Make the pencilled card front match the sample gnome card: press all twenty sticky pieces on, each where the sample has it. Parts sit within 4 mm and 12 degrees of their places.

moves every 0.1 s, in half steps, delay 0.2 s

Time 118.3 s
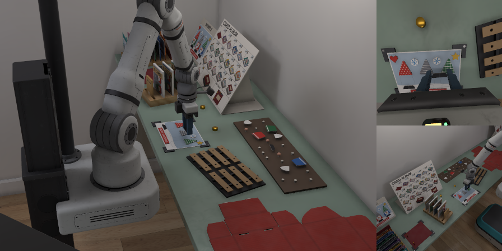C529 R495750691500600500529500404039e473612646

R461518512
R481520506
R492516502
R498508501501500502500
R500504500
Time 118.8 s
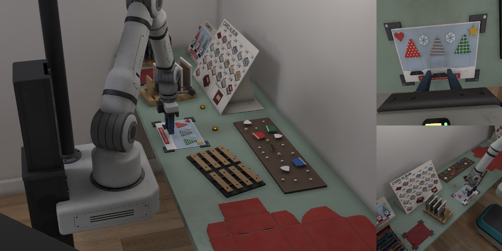C529 R483753694501600500528500404039e468614650

hold
R500502500
hold
hold
hold
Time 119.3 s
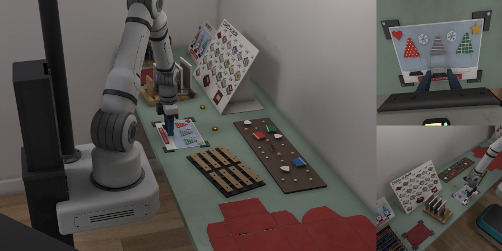C529 R483754695500600500528500404039e468614651

hold
R501504502
R501510502500502500500
R501514502
R500512500
R500508500
R500504500500500500504
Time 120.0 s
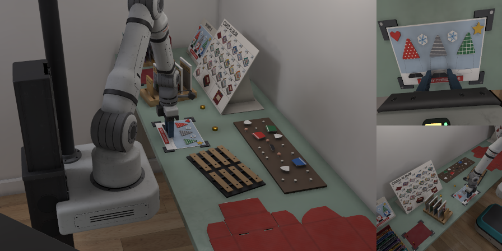C529 R483757695500600500527500404039e469616653

hold
hold
hold
hold
hold
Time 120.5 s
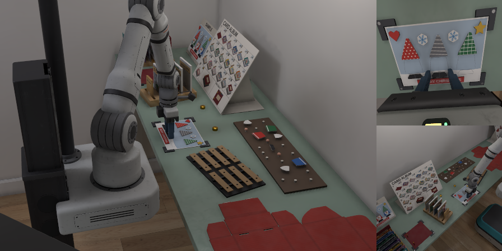C529 R483757695500600500527500404043e469616653

R500492500
R500488500500500500471
R500490500
hold
hold
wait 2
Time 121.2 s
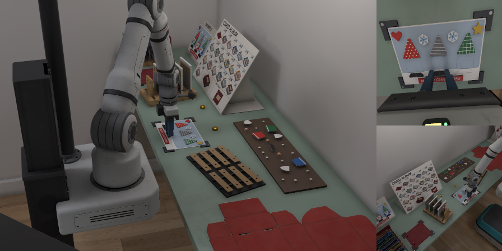C529 R483756695500600500527500404022e469615652

hold
R499506498
R499512498
R500512500
R501508502
hold
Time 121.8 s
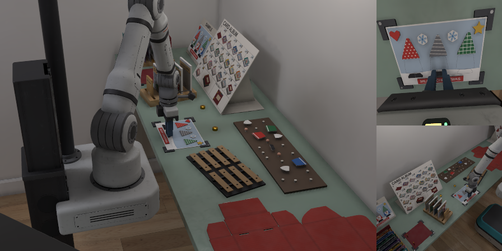C529 R483757695500600500527500404014e469616653

hold
R501498502
R504486500500500500536
R519466494
R541450487500502500500
R573456479
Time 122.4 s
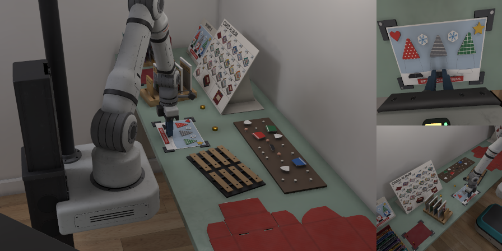C529 R484755695500600500527500404016e469614650

R597470472500504500500
R610486467500504500500
R612494466499506498500
R612498466
R612500466499504498500
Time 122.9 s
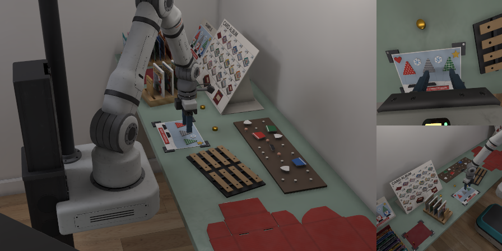C529 R506747688499600500524501403050e481611641

R612500468499506498500
R612500468
R612500466500504500500
R612498466500506500500
R612498466499506498500
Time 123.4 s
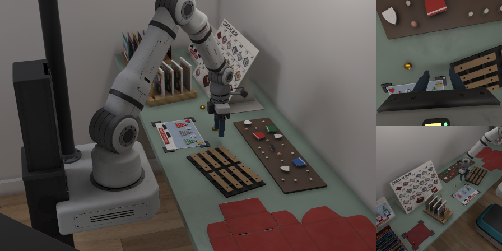C529 R535747680500600500521500402050e496616636

R610500467499504498500
R610500467501504497500
R606500469501504497500
R590502473499504498500
R571504479
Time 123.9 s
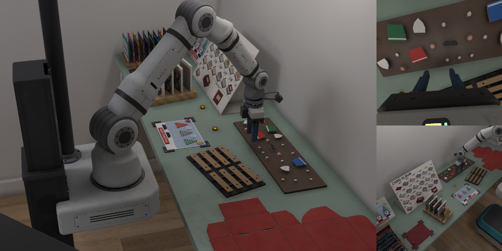C529 R561747672500600500516500401050e508622632

R545506487500502500500
R525508491
R510506497
R503504501
R500502500
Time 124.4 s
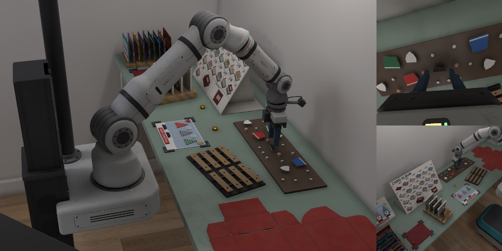C529 R578748667500600500514500401050e517630630

hold
hold
R498500501
hold
R500500500
hold
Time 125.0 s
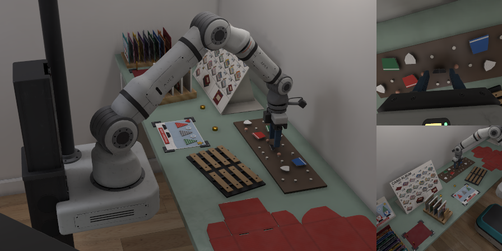C529 R578749667500600500514500401050e517630630

hold
R498510501
R498522501
R498526501
R500524500
R499516498
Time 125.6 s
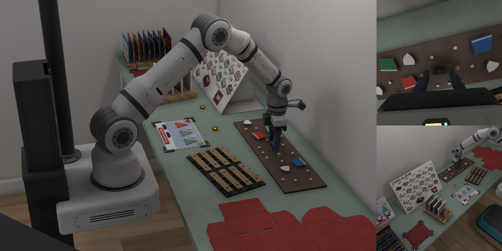C529 R578752667500600500514500401050e518632631

R500510500
hold
hold
R500498500500500500487
hold
hold
